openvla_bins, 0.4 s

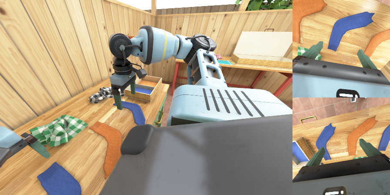R -85 4 433, 0 82 57, -34 54 -77, 110. L -307 192 228, 0 82 57, -34 54 -77, 110. Base. Head -70 35. Camera 1276, 0 -82 -57

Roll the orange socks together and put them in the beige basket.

128 128 128 128 128 128 255 128 128 128 128 128 128 255 115 179 128 128 128
